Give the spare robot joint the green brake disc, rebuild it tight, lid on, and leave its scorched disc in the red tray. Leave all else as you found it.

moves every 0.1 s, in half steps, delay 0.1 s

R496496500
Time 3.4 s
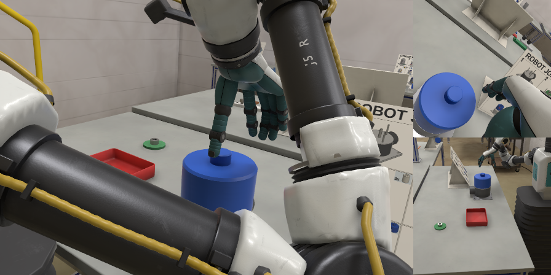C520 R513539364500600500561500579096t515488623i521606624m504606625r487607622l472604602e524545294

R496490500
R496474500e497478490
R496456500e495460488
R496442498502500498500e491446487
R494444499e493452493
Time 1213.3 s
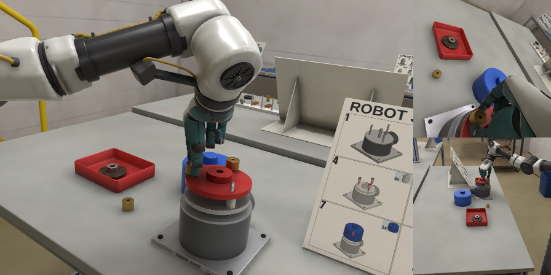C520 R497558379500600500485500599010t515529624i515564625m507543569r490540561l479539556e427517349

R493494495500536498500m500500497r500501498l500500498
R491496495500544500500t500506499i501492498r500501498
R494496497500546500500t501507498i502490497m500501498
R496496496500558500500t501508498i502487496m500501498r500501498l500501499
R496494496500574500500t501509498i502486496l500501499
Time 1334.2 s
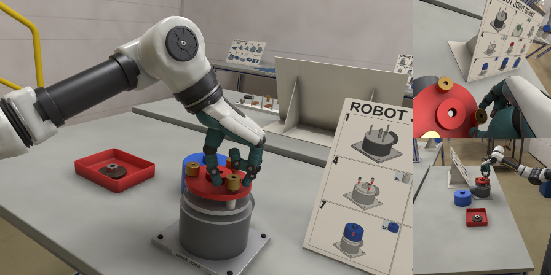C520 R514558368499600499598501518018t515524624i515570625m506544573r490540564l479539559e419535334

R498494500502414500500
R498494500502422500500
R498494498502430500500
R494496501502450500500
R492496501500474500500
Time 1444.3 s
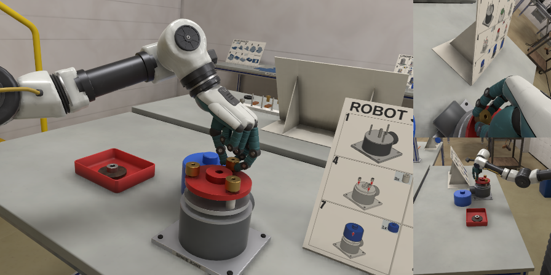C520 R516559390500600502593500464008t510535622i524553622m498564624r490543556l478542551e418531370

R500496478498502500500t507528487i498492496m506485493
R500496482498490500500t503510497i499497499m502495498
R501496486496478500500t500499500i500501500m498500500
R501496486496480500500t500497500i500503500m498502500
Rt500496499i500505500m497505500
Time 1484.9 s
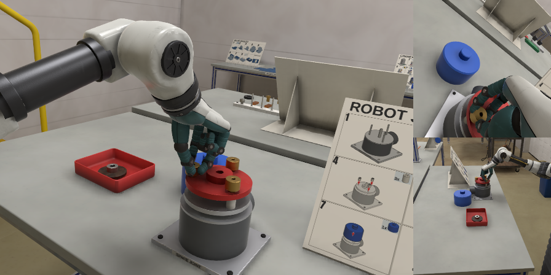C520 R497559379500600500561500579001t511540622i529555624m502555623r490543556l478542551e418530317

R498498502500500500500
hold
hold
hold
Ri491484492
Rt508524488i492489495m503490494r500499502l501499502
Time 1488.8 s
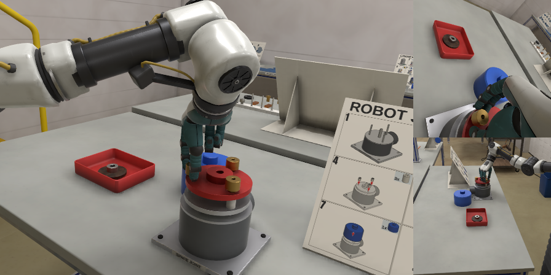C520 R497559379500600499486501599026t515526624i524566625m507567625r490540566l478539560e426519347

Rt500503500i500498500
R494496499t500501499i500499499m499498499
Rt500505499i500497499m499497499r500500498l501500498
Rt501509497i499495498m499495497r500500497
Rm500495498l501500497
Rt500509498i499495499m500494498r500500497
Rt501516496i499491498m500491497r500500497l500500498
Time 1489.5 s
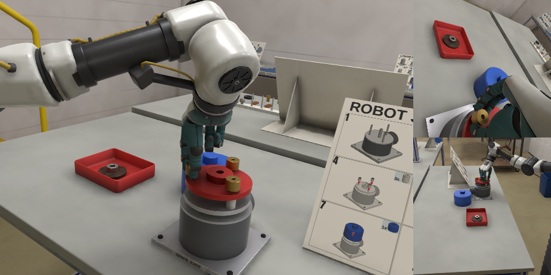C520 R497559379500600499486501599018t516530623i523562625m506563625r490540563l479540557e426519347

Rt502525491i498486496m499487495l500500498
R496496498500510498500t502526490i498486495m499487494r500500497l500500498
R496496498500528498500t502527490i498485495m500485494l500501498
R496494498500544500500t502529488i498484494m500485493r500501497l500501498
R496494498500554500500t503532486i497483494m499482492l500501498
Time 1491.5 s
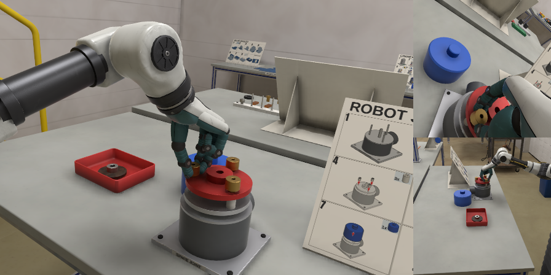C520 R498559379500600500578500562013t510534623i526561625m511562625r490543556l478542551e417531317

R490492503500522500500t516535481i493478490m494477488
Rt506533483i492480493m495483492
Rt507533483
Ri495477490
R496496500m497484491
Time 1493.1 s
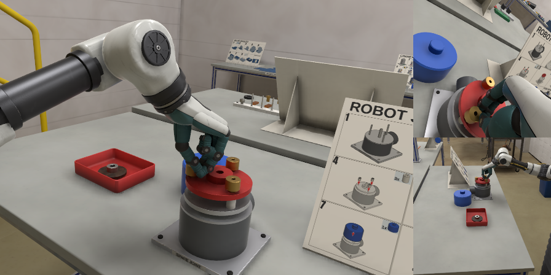C520 R500559377501600500587499550000t513550618i520556625m506550623r490543556l478542551e416533317

Rt505518489
Rt504514492m500493497
Rt503512493i496480491m500494497
Rt502499500i498489495m500503501r500498503l500499502
Rt500479507i500503499m501516504r500499505l500499504
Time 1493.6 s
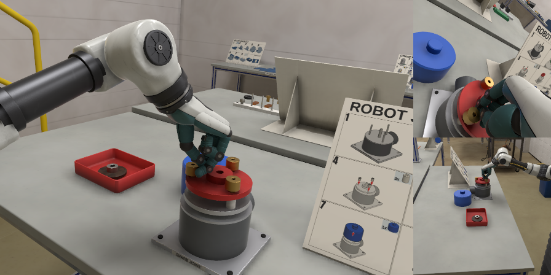C520 R500559377501600499587499549000t516560615i523555626m505543620r490544555l478542551e416533317

Rt500467509i501511499m501523505r500498507l501497506
Rt499465510i500512499l500498506
Rt500458512i500511501m501518506r500499505
Rt500459511i500503501r500499504
Rt505480504l501500501
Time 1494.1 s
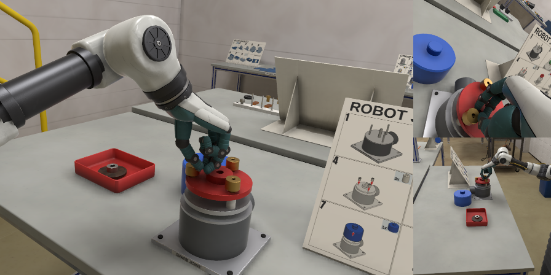C520 R499557378501600500587499550012t511539621i524568625m505564624r490541563l478539559e416533317

R498508502t501501500
R498502500t500508499
R496498500498496502500
R494494501498482502500
R494494501500464502500
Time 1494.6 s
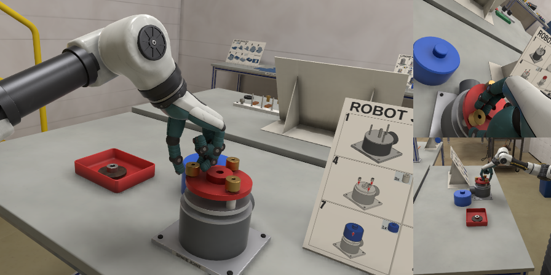C520 R498557379501600500586499551027t515525625i524568626m506566625r490540566l479539560e416533318

R496494500500446500500t500501500
R496494500500444500500
R496494502500462500500
hold
hold
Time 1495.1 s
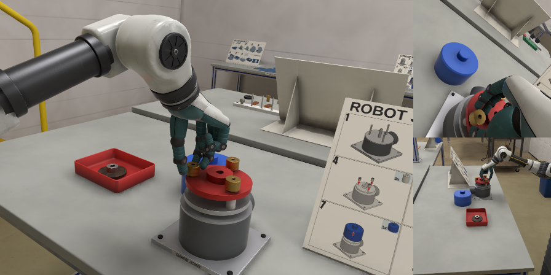C520 R497557379500600500562500578026t515526625i524568626m506567626r490540566l479539560e418529318

hold
hold
hold
R500496500
hold
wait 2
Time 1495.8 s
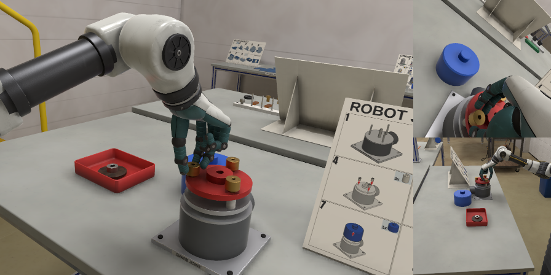C520 R497557379500600500561500579026t515526625i524568626m506567626r490540566l479539560e418530319

R496496500500472500500t500497500i500503500m500504500
R498496500500442500500
R498496500500426500500t500497500
R498496502500426500500
R496500502500436498500
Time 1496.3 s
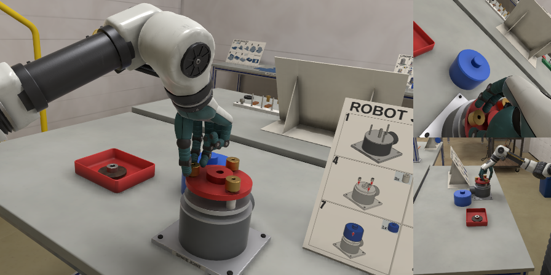C520 R498557379500600500534500594032t515523625i524570626m506571626r490540566l479539560e421529326

R494504503500448498500
R494506499500458498500
R494504497500462500500
R492502499498474500500
hold
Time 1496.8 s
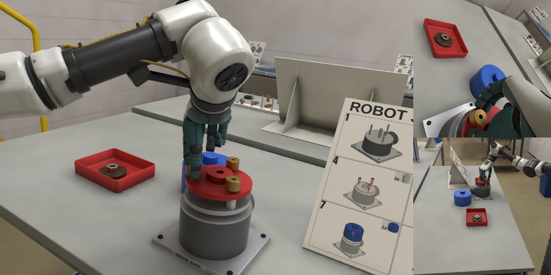C520 R498559379500600500490500600033t515523625i524571626m506571626r490540566l479539560e426521345

hold
hold
hold
hold
R492496499
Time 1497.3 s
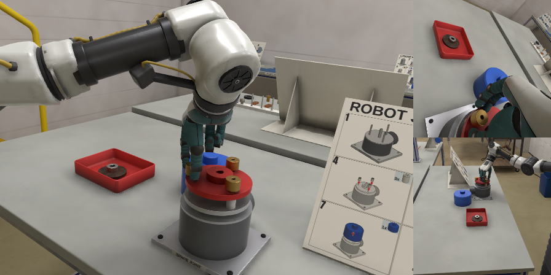C520 R497559379500600499485501599033t515523625i524571626m506571626r490540566l479539560e426518348

hold
hold
R492494499
hold
hold
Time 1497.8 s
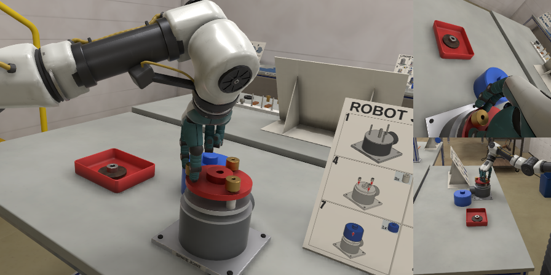C520 R497559379500600499485501599033t515523625i524571626m506571626r490540566l479539560e426519347

Rt500506500i500494500m500495500
R496496498
R496496500t500506500i500494500m500494500
R496496500t500502499i500498499m500498499
Rt500506499i499496499m500497499r500500498l500500499
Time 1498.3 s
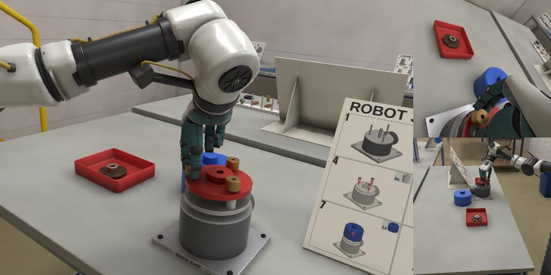C520 R497559379500600499485501599022t515528625i524565626m506566626r490540566l479539560e426519348

Rt501511497i499495498m500496498r500500497l500500497
Rt500508498i499496499m500497499
Rr500500497l501500497
Ri500496499r500500497l501501498
Rt500507498l501501498
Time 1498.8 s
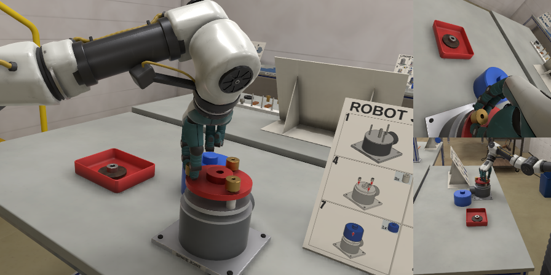C520 R497559379500600499486501599019t515530624i523563625m506564624r490540563l479539556e426518348

Rt500508498r500500497l500500498
Ri499496499l500500498
Rm500497499r500501497l500500498
Rr500501497l500501498
Rt500509498
Rr500501498l500501499
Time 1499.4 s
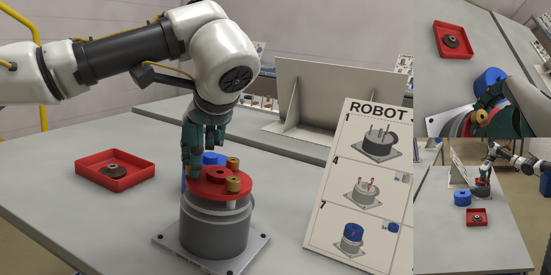C520 R497559379500600499486501599018t515530624i524563625m506563624r490541558l479540552e426518348

Rt501517495i499492498m500494498r499502499
Rt502528489i498486495m500489495
Rt503531486i498484494m499487494
Rt503532486i497484494m499486494l500501500
R494494501500510500500t503534484i497483493m499485493
R494494499500528500500r500501499
R494494499502542498500
R494494499502552498500l500500499
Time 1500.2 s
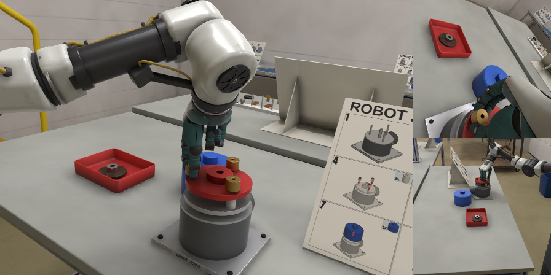C520 R497559379500600499493501600015t515532624i524561625m506562624r490543556l478542551e425522344

R496494500502554500500
R496494500500538500500
Rt508527489i497488496m500487494
R498494502500504500500t510526490
Rt511529487i497487495m500485493
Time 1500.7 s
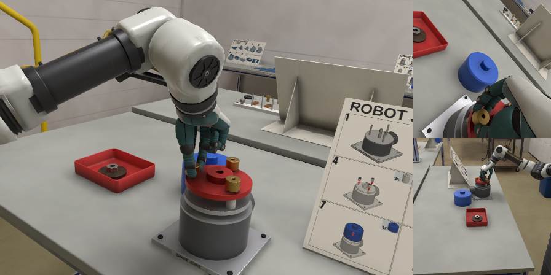C520 R497559379500600499527501596014t510533623i525560624m506563624r490543556l478542551e421529328

Rt512533484i496485494m499483492
R496494500500510498500
R496494500500530498500t512533484
R496492498500548500500t513533484
R496492500500556500500
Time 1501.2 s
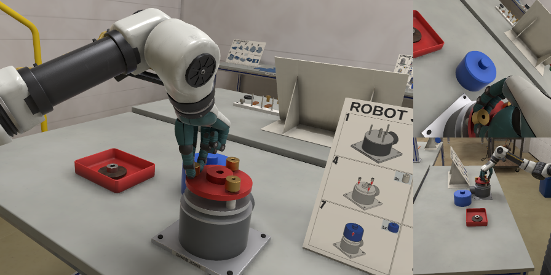C520 R497559379500600499534501594013t510533623i524559624m506563624r490543556l478542551e420530325

R496492500500548498500
R498492500502528498500t517533484
hold
Rt521533484m499481491
hold
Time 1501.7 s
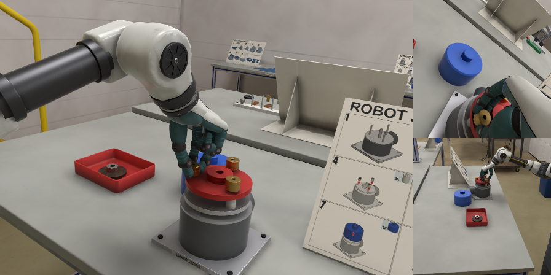C520 R496559380500600500560500580012t506534622i524557624m506564625r490543556l478542551e417530317

Rt522534484
R500492498498514500500
R500492498498528500500t523534483
R500494498500538498500
R500492498500538498500
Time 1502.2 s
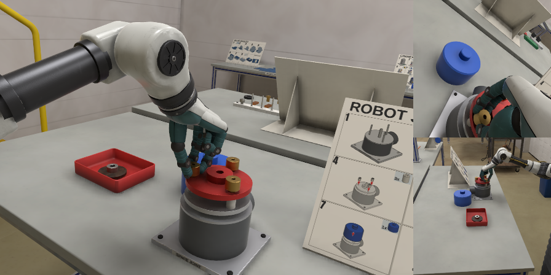C520 R496559380499600500566501575012t507534623i524557624m504564625r490543556l478542551e417530317

R500492498500526498500
Rt520536482i496485494m501478490
R499494492498506500500t493518491i498487495m502481492
hold
Rt490511495i499485494m500485493
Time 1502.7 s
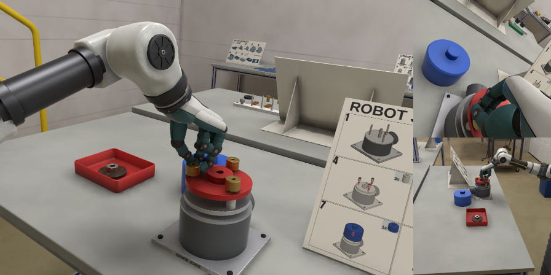C520 R498559381500600501578499563000t530555615i521556624m505559624r490543556l478542551e416532317

Rt491512494i498484494m498483492
Rt491513493i498483493
Ri499482493m500482491
Rt491513493m501481491
R493496493
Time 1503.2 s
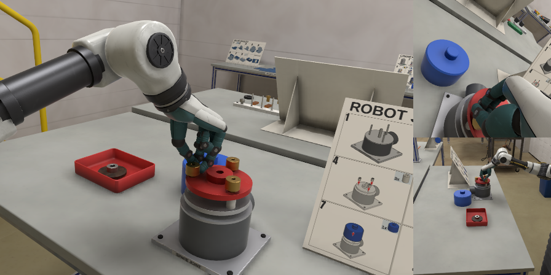C520 R497559381500600501578499562000t530555616i522556625m504560625r490543556l478542551e416532316

R494496499500500500500i496484493m501482491
Rt490513493
Ri496484493
hold
hold
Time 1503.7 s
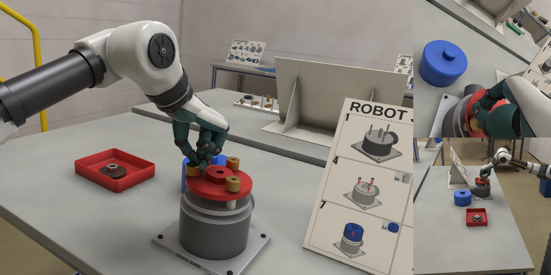C520 R498558381501600502579498562000t530557616i523554625m509557625r490543556l478542550e416532317

R487492495t494510494i496485493m496485491l500500501
R487488495t491496502i498497498m497495496r500498503l501498502
Rt486473508i500513501m498509499r500498507l500499504
Rt487462509i501521501m499518500r500498506l501498507
Rt487465507m500518500r500499506l500499507
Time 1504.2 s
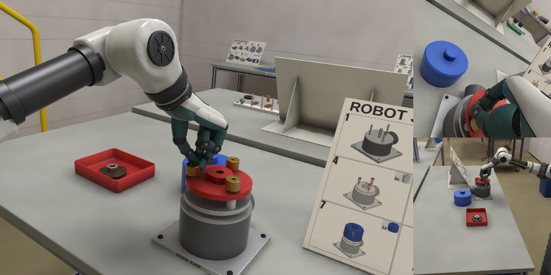C520 R498558381501600501578498562000t529552617i522556624m508560625r490542559l479541553e416532317

Rt488471503m498513501r500499505
Rt495490500m498504500r500500502
Rt499498500m499499500r500500502
Rt501502500
hold
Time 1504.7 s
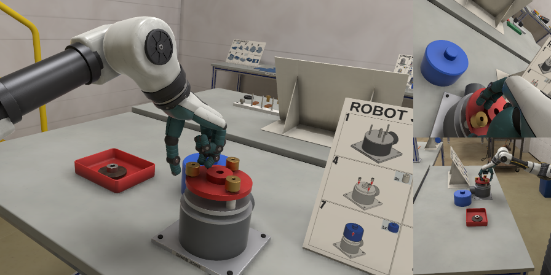C520 R497558380500600501578499562046t514516624i523575626m506577625r490541565l478540560e416532317

hold
hold
hold
R500496500
hold
hold
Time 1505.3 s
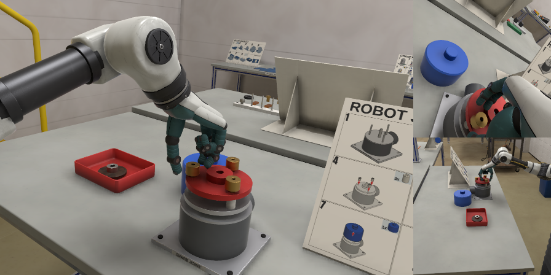C520 R497557381500600501578499562043t515517624i523575626m506576625r490540566l478540560e417532317

hold
hold
hold
R498496498500486500500t500501500i500499500m500499500
R498494498500470500500t501510499i500495499m500496499r500500499l500500499
R498492496500462500500t500504500i500496500m500496500l500499500
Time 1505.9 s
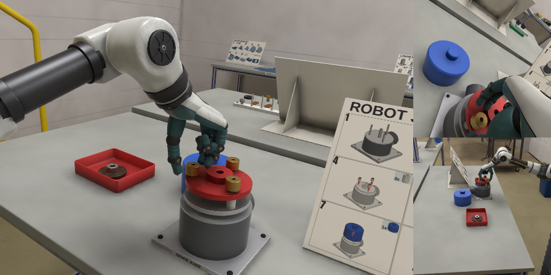C520 R497558381500600501575499567042t515518624i523575626m506575625r490540566l478540560e417532318

R496494496500462500500t500510498i500494499m500495499l500500499
R496496496500462498500t501522494i499488497m500489497r500500497l501500498
R498496496500462500500t500504500i500497500m500498500r501500500l501500500
R498496496500464500500t499493502i500504501m500503502r500500501
R498496500500464500500t498489503i501507502l500500502
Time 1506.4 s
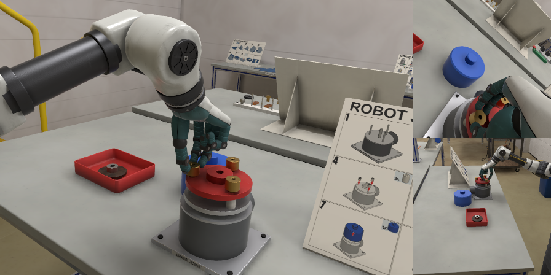C520 R497557379500600501549499587022t516530623i523566624m506567624r490540565l479539558e419529319

R498500500500462500500t499492501
R498498500500462500500t500498500i500501500
R496498498500462498500
R496500498500462498500
R496502498498462498500
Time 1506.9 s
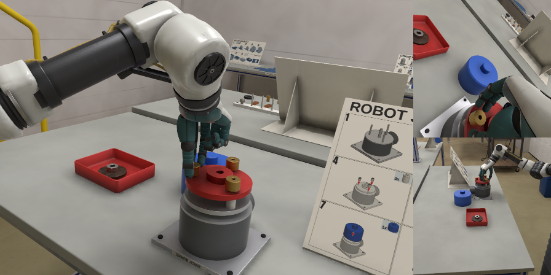C520 R497558379501600501518499598035t515522625i524571625m506571626r490540566l479539560e422528329

R496502500498464500500
R494502501500464500500
R494500501500464500500
R492498499500476498500
hold
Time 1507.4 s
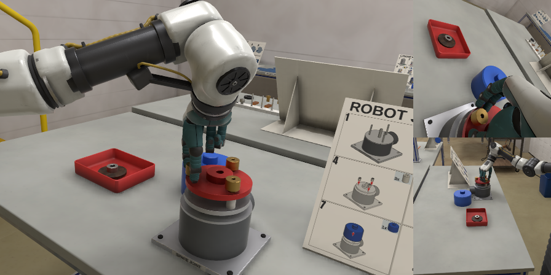C520 R497559379500600501487499599034t515522625i523571625m506571626r490540566l479539560e426521344

hold
R494496499500500500500
hold
hold
hold
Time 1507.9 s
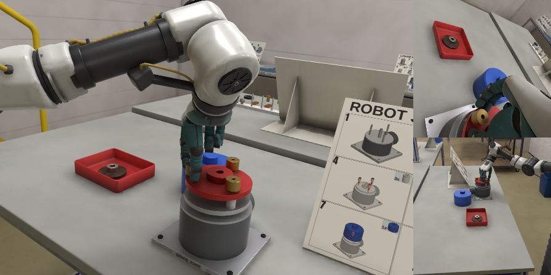C520 R497559379501600501485499599034t515522625i523571625m506571626r490540566l479539560e426519346

hold
hold
R492494497
hold
R492496499
hold
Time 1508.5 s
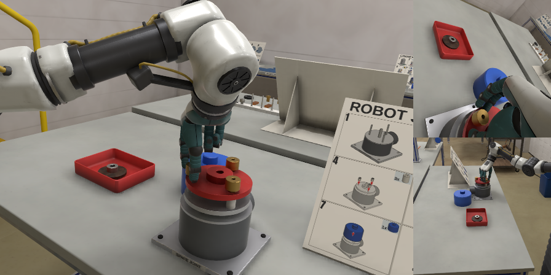C520 R497559379500600501485499599034t515522625i523571625m506571626r490540566l479539560e426520346

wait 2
Rt500506500i500495500m500495500
R496494498
R496494500t500506500i500495500m500494500
Rt500501500i500499500m500499500
Rt500505499i500498500m500497499r500500499l500500499
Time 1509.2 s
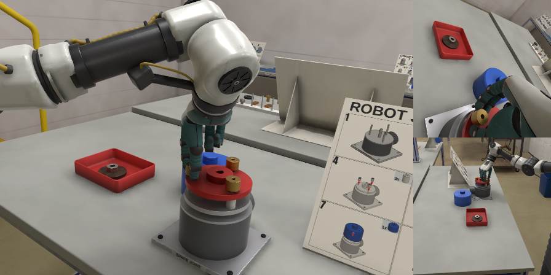C520 R497559379500600501485499599023t515528625i523566625m506566626r490540566l479539560e426519346

Rt501509498i500496499m500496498r500500497l500500497
Rt501512497i499494499m500494498
Rr500500497l501500497
Rm500495499r500500497l501501498
Ri500496499l501501498
Rt501511497r500500497l500500498
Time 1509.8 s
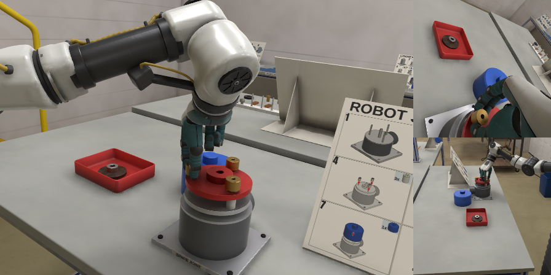C520 R497559379500600501485499599018t515530624i523563625m506563625r490540562l479540556e426519346

Rl500500498
Rr500501497l500500498
hold
Rr500501498l500501498
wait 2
Rt502520493i499491497m499491496r500501499
Rt504533486i498485494m499485493r500501500
Rt504537482i497482493m499482491
Rt504538481r500501499
R494494499500512500500
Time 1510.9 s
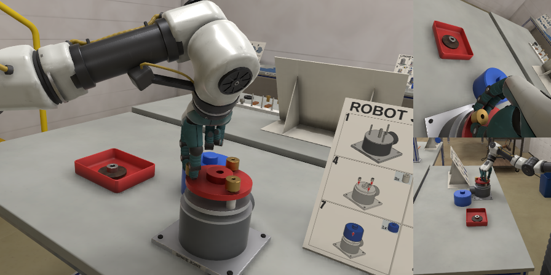C520 R497559379500600501485499599016t515531624i524562625m506562624r490542557l479541552e426520346

R496496498500530500500i497482493l500501499
R496496498500548500500
R496496498500556500500
R496496498500554500500
R498496500500534500500t508536482i497485494m498480490
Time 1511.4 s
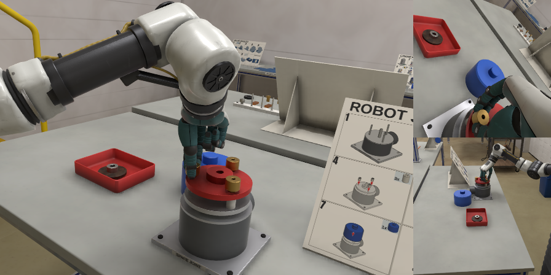C520 R497559379500600500512500599015t512532623i523560624m507564625r490543556l478542551e423528333

hold
Rt512536482m498478490
hold
hold
R500496498500510498500t513537482
